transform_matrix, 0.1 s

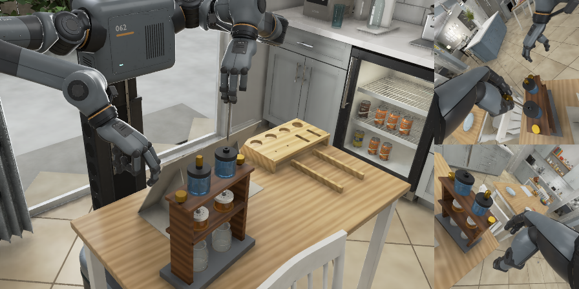R 531 -285 371, 0 0 -100, 91 42 0, 73, tips 17 2 123, 28 91 124, 6 92 124, -13 40 66. L 563 -29 505, 0 1 -100, -59 81 0, 9, tips 17 -33 123, 25 -59 124, 6 -56 124, -14 -43 56. Base. Camera 1259 -703 937, -64 58 -51, 66 75 3
right matrix: -0.420 0.908 0.003 0.531 0.907 0.420 -0.004 -0.285 -0.005 0.001 -1.000 0.371; gripper: 0.073; thumb: 0.017 0.002 0.123; index: 0.028 0.091 0.124; middle: 0.006 0.092 0.124; ring: -0.013 0.040 0.066
left matrix: -0.806 -0.592 0.003 0.563 -0.592 0.806 0.008 -0.029 -0.007 0.004 -1.000 0.505; gripper: 0.009; thumb: 0.017 -0.033 0.123; index: 0.025 -0.059 0.124; middle: 0.006 -0.056 0.124; ring: -0.014 -0.043 0.056
base: 0.000 0.000 0.000

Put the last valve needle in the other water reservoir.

right matrix: -0.420 0.908 0.003 0.531 0.908 0.420 -0.004 -0.285 -0.005 0.001 -1.000 0.371; thumb: 0.016 0.002 0.123
left matrix: -0.807 -0.591 0.004 0.562 -0.591 0.807 0.005 -0.033 -0.006 0.002 -1.000 0.496; gripper: 0.000; thumb: 0.018 -0.047 0.119; index: 0.024 -0.053 0.122; middle: 0.006 -0.046 0.119; ring: -0.013 -0.042 0.057
